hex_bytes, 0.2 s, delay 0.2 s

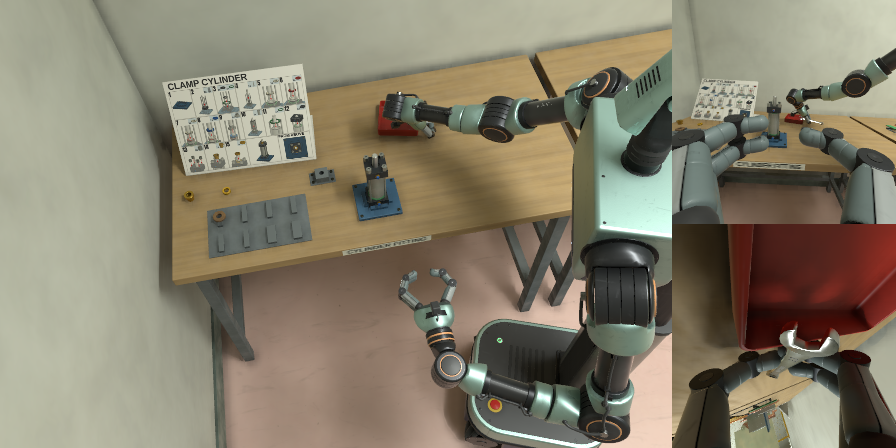R 179 1450 1314, 51 76 41, -25 -33 91, 1, tips 0 -12 130, 12 3 127, -12 11 131. L 92 1237 662, -16 -11 98, 99 0 16, 29, tips 0 24 129, 12 -23 131, -12 -23 131. Base. Camera 2317, -7 84 54, 100 9 0

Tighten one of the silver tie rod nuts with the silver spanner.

7F18027FD8207F67E5F688007F38008007F77FC8007F57FC800800800800800800C52800800800800800800800800800800800800
